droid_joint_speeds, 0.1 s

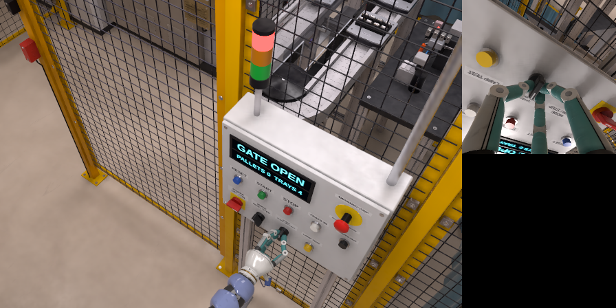R joints -56 10 15 13 -51 2 -14, 842 369 1102, 71 71 0, -71 71 0, 5, tips 0 -17 146, 6 5 146, -5 5 146. Torso joints 764. Camera 579 -243 2390, 10 59 -80, 99 -16 1

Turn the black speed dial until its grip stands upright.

[0.00, 0.00, 0.00, 0.00, 0.00, 0.00, 0.00, 0.98, 0.000, -0.051, 0.020, 0.066, 0.041, 0.036, -0.065, 0.041, 0.036, 0.000]
